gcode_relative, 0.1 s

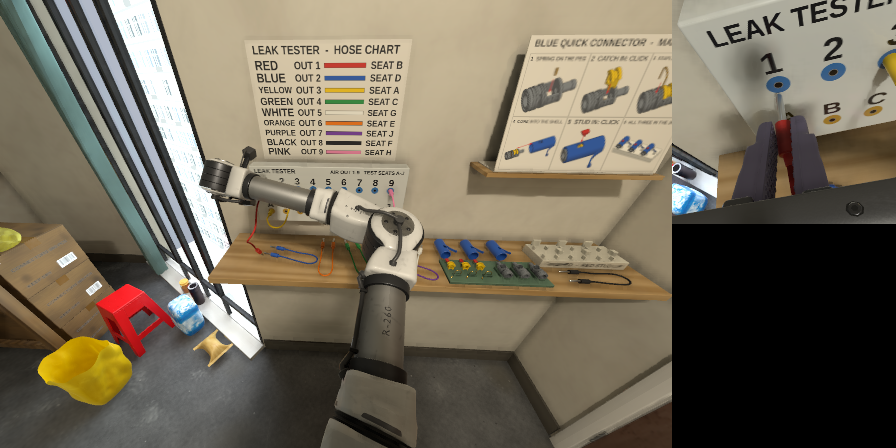R 897 186 1074, 83 -9 -54, -11 -99 0, 13. Base. Camera 259 -5 1365, 84 -5 -54, -6 -100 0

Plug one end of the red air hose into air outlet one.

G91 G1 X4.3 Y-0.3 Z0.1 A0.0 B0.0 C0.0 S0.0
